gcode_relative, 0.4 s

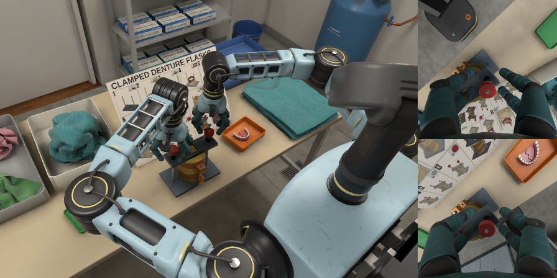R 501 -78 181, 0 0 -100, -65 -76 0, 39, tips 19 -28 131, 19 28 131, -19 29 131, -19 -28 131. L 480 79 181, 0 0 -100, 67 74 0, 40, tips 19 27 131, 19 -28 131, -19 -28 131, -19 28 131. Base. Camera -21 401 900, 50 -46 -74, -62 -78 7

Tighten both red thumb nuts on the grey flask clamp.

T1 G91 G1 X2.2 Y12.5 Z0.9 A-0.2 B-0.2 C39.2 S39.8
T2 G91 G1 X-3.3 Y-12.7 Z0.8 A-0.3 B0.0 C39.2 S39.7
